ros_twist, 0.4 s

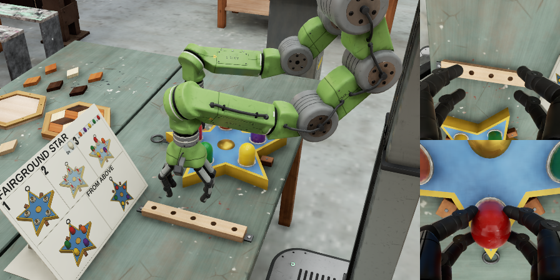R 521 -34 80, 0 0 -100, 0 100 0, 30, tips 20 -22 145, 18 24 145, -18 25 146, -18 -22 146. L 379 370 178, 0 0 -100, 99 13 0, 69, tips 19 42 147, 18 -43 147, -18 -42 147, -18 43 146. Base. Camera 29 1187 941, 28 -77 -57, -94 -34 0

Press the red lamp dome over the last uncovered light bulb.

right_twist: {linear: {x: 0.004, y: 0.001, z: 0.017}, angular: {x: 0.00, y: 0.00, z: 0.00}}
right_gripper: {position: 0.015}
right_thumb: {thumb_x: 0.000, thumb_y: 0.000, thumb_z: 0.000}
right_index: {index_x: 0.000, index_y: 0.000, index_z: 0.000}
right_middle: {middle_x: 0.000, middle_y: 0.000, middle_z: 0.000}
right_ring: {ring_x: 0.000, ring_y: 0.000, ring_z: 0.000}
left_twist: {linear: {x: 0.001, y: 0.000, z: 0.000}, angular: {x: 0.00, y: 0.00, z: 0.00}}
left_gripper: {position: 0.069}
left_thumb: {thumb_x: 0.000, thumb_y: 0.000, thumb_z: 0.000}
left_index: {index_x: 0.000, index_y: 0.000, index_z: 0.000}
left_middle: {middle_x: 0.000, middle_y: 0.000, middle_z: 0.000}
left_ring: {ring_x: 0.000, ring_y: 0.000, ring_z: 0.000}
cmd_vel: {linear: {x: 0.000, y: 0.000}, angular: {z: 0.000}}
